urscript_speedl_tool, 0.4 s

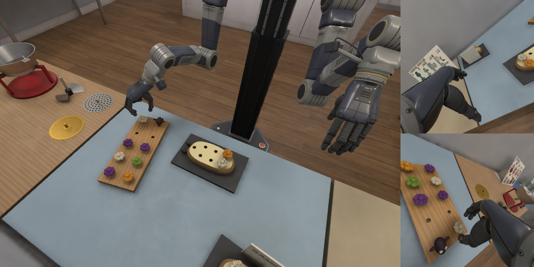R -223 568 575, 0 100 0, -95 0 -30, 46, tips 15 16 125, 24 77 125, 6 77 125, -10 40 66, -22 39 59. L 351 394 333, 0 100 0, 45 0 89, 96, tips 15 12 123, 21 -106 124, 4 -106 125, -13 -107 122, -28 -104 102. Base. Camera 663, 2 78 63, 100 -2 0

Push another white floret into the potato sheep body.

speedl(in_tool([-0.018, 0.016, 0.036, 0.00, 0.00, 0.00]), a=5) # right
rq_move(133) # right
set_thumb([0.000, 0.000, 0.000]) # right
set_index([0.000, 0.000, 0.000]) # right
set_middle([0.000, 0.000, 0.000]) # right
set_ring([0.000, 0.000, 0.000]) # right
set_little([0.000, 0.000, 0.000]) # right
speedl(in_tool([0.000, 0.000, 0.000, 0.00, 0.00, 0.00]), a=5) # left
rq_move(0) # left
set_thumb([0.000, 0.000, 0.000]) # left
set_index([0.000, 0.000, 0.000]) # left
set_middle([0.000, 0.000, 0.000]) # left
set_ring([0.000, 0.000, 0.000]) # left
set_little([0.000, 0.000, 0.000]) # left
set_base([0.000, 0.000, 0.000])
